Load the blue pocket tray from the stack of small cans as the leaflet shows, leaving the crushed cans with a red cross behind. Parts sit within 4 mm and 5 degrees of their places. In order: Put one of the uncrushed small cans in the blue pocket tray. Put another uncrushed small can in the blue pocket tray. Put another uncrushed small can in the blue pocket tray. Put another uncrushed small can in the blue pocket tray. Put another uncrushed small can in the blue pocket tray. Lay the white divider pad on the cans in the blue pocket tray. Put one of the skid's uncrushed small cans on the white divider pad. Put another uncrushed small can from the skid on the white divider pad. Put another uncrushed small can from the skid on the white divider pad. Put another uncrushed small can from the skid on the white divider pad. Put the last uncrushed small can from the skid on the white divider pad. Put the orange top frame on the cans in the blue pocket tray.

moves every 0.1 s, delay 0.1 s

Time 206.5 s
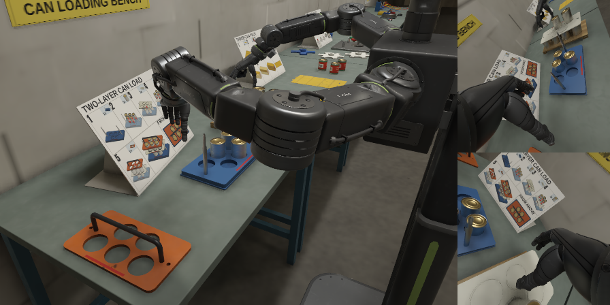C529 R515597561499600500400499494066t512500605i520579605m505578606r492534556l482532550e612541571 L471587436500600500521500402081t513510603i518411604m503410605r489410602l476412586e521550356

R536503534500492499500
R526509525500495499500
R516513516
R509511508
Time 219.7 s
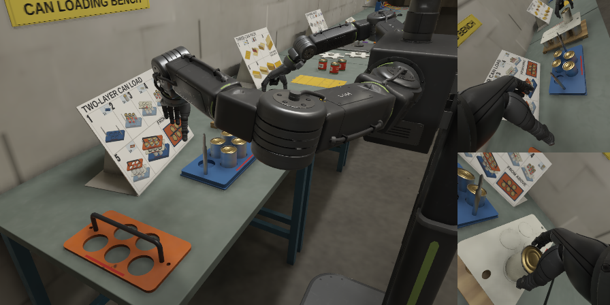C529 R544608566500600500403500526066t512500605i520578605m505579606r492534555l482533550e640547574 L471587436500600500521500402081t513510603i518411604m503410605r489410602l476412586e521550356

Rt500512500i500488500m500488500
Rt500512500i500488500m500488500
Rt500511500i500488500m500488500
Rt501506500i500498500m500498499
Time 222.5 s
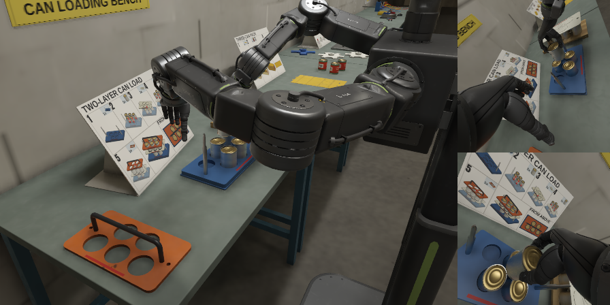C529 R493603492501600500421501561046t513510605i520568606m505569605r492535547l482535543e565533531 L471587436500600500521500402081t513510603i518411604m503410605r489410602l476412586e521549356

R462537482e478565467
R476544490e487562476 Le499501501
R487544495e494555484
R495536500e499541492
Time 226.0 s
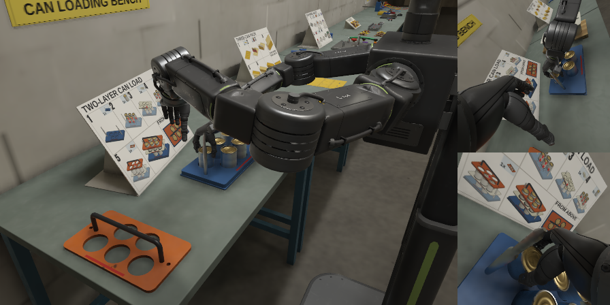C529 R480630485500600499423500564052t512506605i520571605m505571606r492535547l482535543e558570517 L471587436500600500521500402081t513510603i518411604m503410605r489410602l476412586e521550356

Rt500493500i500507500m500507500r500498502
Rt500495500i500504500m500504500r500499505l500498504
Rt500499500r500499504l500499503
R502498500m500499500l501499505
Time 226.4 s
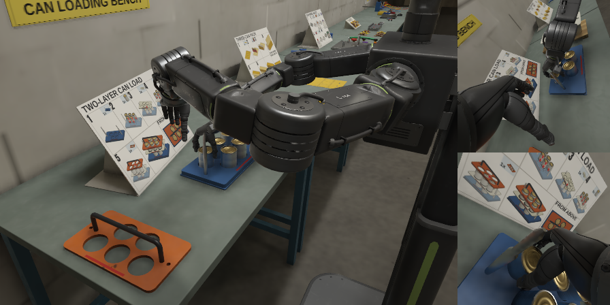C529 R480630485500600499423501564063t512501605i520577606m505577606r492534550l481534545e558570517 L471587436500600500521500402081t513510603i518411604m503410605r489410602l476412586e521550356

R502491501r500500502
R501481502501500500500l500500501
R501469503501499500500r500500502l500500501
R502459504502497500500
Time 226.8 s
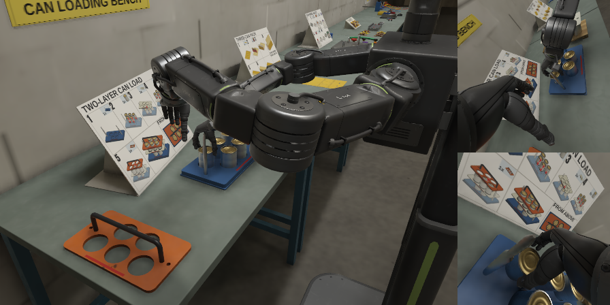C529 R480625485500600500423500563062t512502605i520577606m505577606r492534553l482533548e558568518 L471587436500600500521500402081t513510603i518411604m503410605r489410602l476412586e521550356

R504448507504492501500r500500502e502469516
R505441512507486501500e505461522 Le499499501
R507437519511479502500l500499501e510452528
R510438526514474502500t500501500e516441531
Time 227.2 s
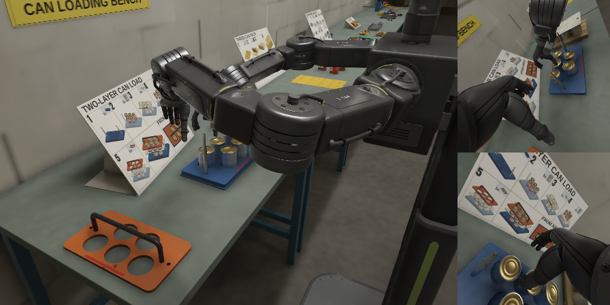C529 R481609488499600505416496555062t512502605i520577606m505577606r492534555l482533549e558560523 L471587436500600500521500402081t513510603i518411604m503410605r489410602l476412586e521550356

R513444533518471502500t500503500i500499500m500498500e522438532
R515451537521469501500t500501500e527444532
R517462540523469501500t500502500e531458534
R520472542524469501500t500510500i500495500m500495499r500501498l501501498e533471536
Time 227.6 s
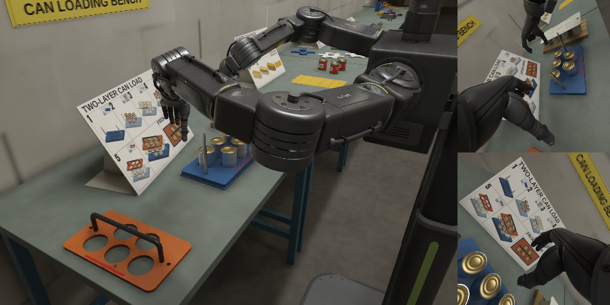C529 R484590500490596525403485521059t512503605i520576605m505575606r492534555l482532550e565540534 L471587436500600500521500402081t513510603i518411604m503410605r489410602l476412586e521550356

R522481543525470501500t500500499i499500500m500499500r499500500l501500500e535479536
R523487543526471500500t500508500i500496500m500495499r500500499l500500499
R524491543526472500500t500498500i500499500m500499500r500500502l500500501
R525494543527472500500t500501500m500498500r500500501
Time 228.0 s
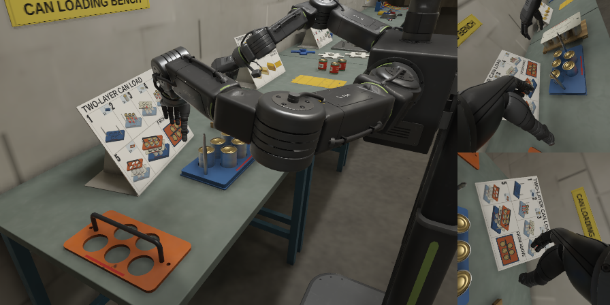C529 R490583515476585547403483480051t512509605i520573606m505571605r492534554l482533549e577531547 L471587436500600500521500402081t513510603i518411604m503410605r489410602l476412586e521550356

R527498543528473500500t500502500m500499500e541493530
R529501543528473500500t501508499i500497500m500496500r500500499l500500499e543494528
R529504544529474500500t500501500m500498500r500500501l500499500e544497526
R529507544529474500500t500506500i500496500m500496500r500500499l500500499e545501525
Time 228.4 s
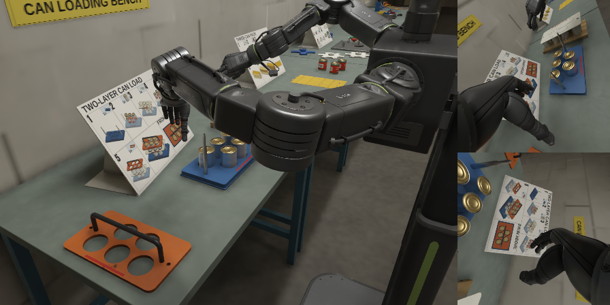C529 R498582530457566561416495446044t513513604i520571606m505569605r492534555l482533550e591528558 L471587436500600500521500402081t513510603i518411604m503410605r489410602l476412586e521550356

R530511543529475500500t500498500i500499500m500499500r500500501l500500501
R530513542529475500500t500503500i500499500m500499500e547516524
R532515543529475500500t500509499i500495500m500496500r500500499l500500499e551526524
R533516544530475500500t500501500m500497500r499500500l501500500e554531522
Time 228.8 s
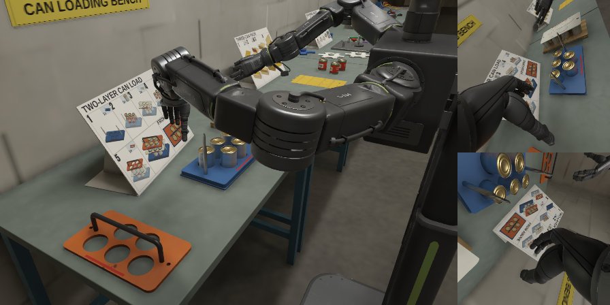C529 R507585545437544564436517425041t513514604i520569606m505567605r492534556l482533550e607530567 L471587436500600500521500402081t513510603i518411604m503410605r489410602l476412586e521550356

R533517545530475501500t500504500i500497500m500497500r500500499e554530517
R533518545530474501500t500498500i500498500r500500501l500500501e552524511
R532519544530474501500t500503500i500498500
R531519542529475501500t500507499i500496499m500497499r500500498l500500499
